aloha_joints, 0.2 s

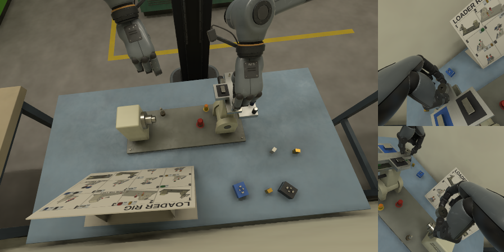R joints -35 137 34 116 -80 32 -142, 496 -172 320, 0 0 -100, 97 26 0, 10, tips 17 28 108, 25 63 109, 6 45 64, -14 43 56. L joints 68 53 -68 112 46 -76 75, 614 66 277, 0 0 -100, -100 3 0, 9, tips 17 -28 123, 25 -62 125, 6 -45 63, -13 -42 57. Torso joints 687. Base. Camera 881 -76 752, -40 -1 -92, 10 99 -5
[1.181, 0.923, -1.190, 1.947, 0.805, -1.330, 1.304, 0.10, 0.017, -0.028, 0.123, 0.025, -0.062, 0.125, 0.006, -0.045, 0.063, -0.013, -0.042, 0.057, -0.613, 2.396, 0.600, 2.022, -1.389, 0.559, -2.483, 0.10, 0.017, 0.028, 0.108, 0.025, 0.063, 0.109, 0.006, 0.045, 0.064, -0.014, 0.043, 0.056, 0.687, 0.000, 0.000, 0.000]

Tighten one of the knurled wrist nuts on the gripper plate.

[1.160, 0.983, -1.161, 1.943, 0.918, -1.136, 0.988, 0.00, 0.018, -0.038, 0.121, 0.024, -0.050, 0.121, 0.006, -0.045, 0.063, -0.013, -0.041, 0.057, -0.614, 2.397, 0.600, 2.021, -1.387, 0.559, -2.483, 0.00, 0.018, 0.032, 0.106, 0.025, 0.057, 0.106, 0.006, 0.045, 0.064, -0.013, 0.043, 0.056, 0.687, 0.000, 0.000, 0.000]
